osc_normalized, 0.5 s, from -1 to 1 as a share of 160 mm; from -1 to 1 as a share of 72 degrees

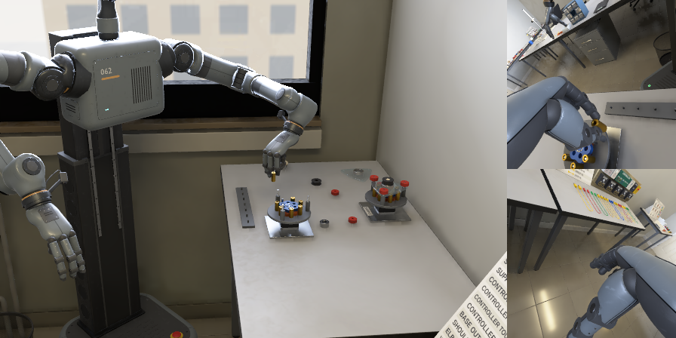R 443 -405 158, 0 0 -100, 100 0 0, 96, tips 17 -13 122, 29 106 123, 6 107 125, -18 107 121. L 434 318 156, -1 0 -100, 0 100 0, 1, tips 16 -33 123, 25 -59 125, 6 -43 69, -13 -41 62. Base. Camera 1541 -895 883, -64 65 -40, 71 71 1

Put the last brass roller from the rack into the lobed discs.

[0.000, 0.000, 0.000, 0.000, 0.000, 0.000, -1.00, 0.000, 0.000, 0.000, 0.000, 0.000, 0.000, 0.000, 0.000, 0.000, 0.000, 0.000, 0.000, 0.296, -0.072, -0.198, 0.003, 0.000, -0.015, 1.00, 0.000, 0.000, 0.000, 0.000, 0.000, 0.000, 0.000, 0.000, 0.000, 0.000, 0.000, 0.000, 0.000, 0.000, 0.000]
